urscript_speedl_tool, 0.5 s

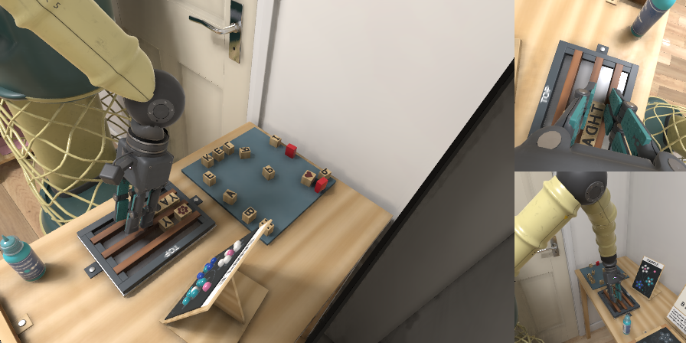R -179 488 344, -23 94 -25, -73 0 68, 26. Camera 536, 7 71 70, 99 -10 0

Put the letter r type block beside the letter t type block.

speedl(in_tool([0.008, -0.001, -0.021, 0.00, 0.00, 0.00]), a=5)
rq_move(196)
